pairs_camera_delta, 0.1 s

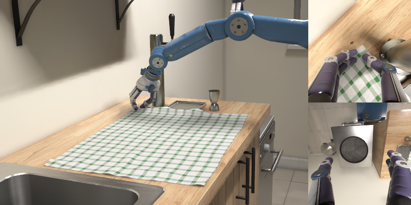R 379 -362 1929, 4 97 23, -40 23 -89, 126, tips 0 -75 146, 12 74 147, -12 74 147. L -59 12 1714, -33 75 57, 90 8 42, 11, tips 0 15 145, 12 -14 147, -12 -14 147. Camera 1340, -4 -97 -23

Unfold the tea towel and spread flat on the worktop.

R: position x=-1 y=+0 z=+0 | L: position x=-3 y=-9 z=-2 rotation rx=+0.3 ry=-0.2 rz=+0.3 grip=+2 thumb thumb_x=+0 thumb_y=+2 thumb_z=+1 index index_x=+0 index_y=+0 index_z=+0 middle middle_x=+0 middle_y=+0 middle_z=+0
